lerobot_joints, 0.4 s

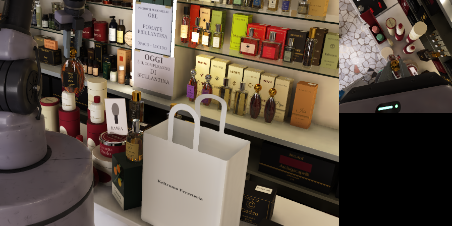R joints 16 28 87 -8 66 114, 561 -111 432, 20 9 -97, 46 -89 1, 24. Torso joints 255. Camera -820 -169 780, 91 -19 -38, -18 -98 5
{"j1.pos": 15.8, "j2.pos": 27.8, "j3.pos": 86.5, "j4.pos": -7.9, "j5.pos": 65.8, "j6.pos": 114.1, "grip.pos": 22, "t1.pos": 255.0}

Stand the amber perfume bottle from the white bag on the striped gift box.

{"j1.pos": 9.4, "j2.pos": 33.6, "j3.pos": 91.7, "j4.pos": -1.8, "j5.pos": 53.7, "j6.pos": 113.0, "grip.pos": 0, "t1.pos": 255.1}
